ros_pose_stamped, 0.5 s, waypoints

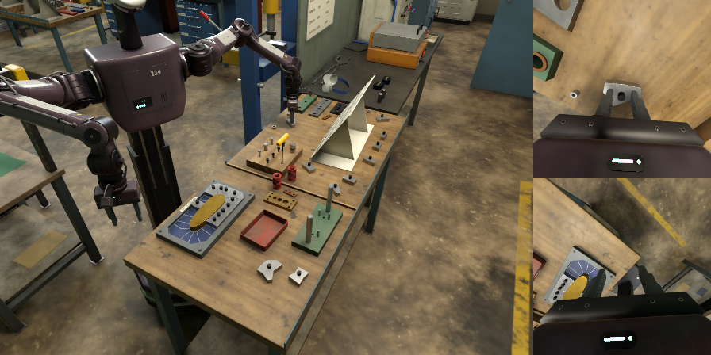R 476 -242 1082, 0 1 -100, -36 -93 -1, 59. L 54 703 893, 0 0 -100, 82 -58 0, 31. Base. Camera 1315 -316 1826, -64 43 -63, 57 82 -2
right_pose: {position: {x: 0.4762, y: -0.2415, z: 1.0817}, orientation: {x: -0.984, y: 0.181, z: 0.000, w: 0.003}}
right_gripper: {position: 0.0593}
left_pose: {position: {x: 0.0543, y: 0.7028, z: 0.8927}, orientation: {x: 0.888, y: 0.460, z: 0.001, w: 0.002}}
left_gripper: {position: 0.0314}
base: {forward: 0.0000, left: 0.0000, turn_left: 0.000}

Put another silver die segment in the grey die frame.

right_pose: {position: {x: 0.4763, y: -0.2417, z: 1.0817}, orientation: {x: -0.984, y: 0.181, z: 0.000, w: 0.003}}
left_pose: {position: {x: 0.0545, y: 0.7023, z: 0.8922}, orientation: {x: 0.888, y: 0.460, z: 0.000, w: 0.002}}
left_gripper: {position: 0.0004}
base: {forward: 0.0000, left: 0.0001, turn_left: 0.000}
